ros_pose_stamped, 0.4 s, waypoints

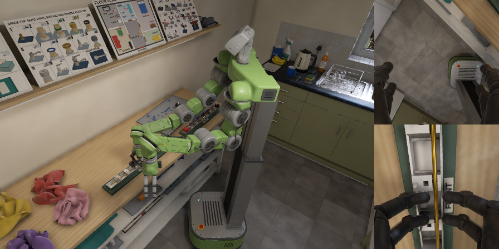R 585 66 903, 0 0 -100, -76 65 0, 16, tips 18 -16 130, 18 16 130, -18 15 130, -18 -19 130. L 480 423 1146, 0 0 -100, 0 -100 0, 126, tips 18 74 147, 18 -74 147, -18 -74 147, -18 74 147. Base. Camera 390 1189 2068, -6 -80 -60, -100 4 5
right_pose: {position: {x: 0.5846, y: 0.0664, z: 0.9031}, orientation: {x: 0.419, y: -0.908, z: 0.002, w: 0.002}}
right_gripper: {position: 0.0156}
right_thumb: {thumb_x: 0.0184, thumb_y: -0.0157, thumb_z: 0.1304}
right_index: {index_x: 0.0184, index_y: 0.0159, index_z: 0.1303}
right_middle: {middle_x: -0.0184, middle_y: 0.0153, middle_z: 0.1302}
right_ring: {ring_x: -0.0184, ring_y: -0.0190, ring_z: 0.1304}
left_pose: {position: {x: 0.4804, y: 0.4227, z: 1.1459}, orientation: {x: 1.000, y: 0.000, z: -0.001, w: 0.000}}
left_gripper: {position: 0.1261}
left_thumb: {thumb_x: 0.0184, thumb_y: 0.0740, thumb_z: 0.1466}
left_index: {index_x: 0.0184, index_y: -0.0741, index_z: 0.1465}
left_middle: {middle_x: -0.0184, middle_y: -0.0741, middle_z: 0.1465}
left_ring: {ring_x: -0.0184, ring_y: 0.0741, ring_z: 0.1465}
base: {forward: 0.0000, left: 0.0000, turn_left: 0.000}

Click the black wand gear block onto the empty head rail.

right_pose: {position: {x: 0.5793, y: 0.0574, z: 0.9300}, orientation: {x: 0.403, y: -0.915, z: 0.002, w: 0.002}}
right_gripper: {position: 0.0154}
right_thumb: {thumb_x: 0.0184, thumb_y: -0.0155, thumb_z: 0.1304}
right_index: {index_x: 0.0184, index_y: 0.0156, index_z: 0.1302}
right_ring: {ring_x: -0.0184, ring_y: -0.0164, ring_z: 0.1304}
left_pose: {position: {x: 0.4803, y: 0.4227, z: 1.1459}, orientation: {x: 1.000, y: 0.000, z: -0.001, w: -0.001}}
base: {forward: 0.0000, left: 0.0001, turn_left: 0.000}
